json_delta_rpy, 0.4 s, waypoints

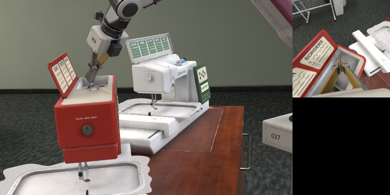R 614 -361 304, 18 -62 -76, -96 -29 0, 0. Camera 998 704 467, -46 -86 -21, -87 49 -7

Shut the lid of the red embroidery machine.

{"arm": {"position": {"x": 8.3, "y": 9.5, "z": 55.9}, "rotation": {"roll": -1.0, "pitch": -0.7, "yaw": 10.5}}}
